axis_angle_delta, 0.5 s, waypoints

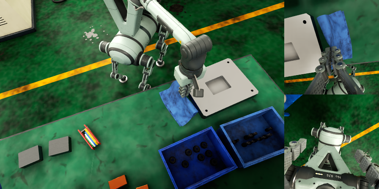R 333 28 1087, 0 0 -100, 0 -100 0, 116. L 578 570 955, -1 0 -100, 76 -65 -1, 2. Camera 897 611 1544, -37 -28 -89, -44 89 -9

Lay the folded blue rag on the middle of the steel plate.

right position: 0.0 0.0 0.0
left position: -6.1 5.2 0.7; rotation: -0.94 -0.35 0.00 0.5; gripper: 0.0
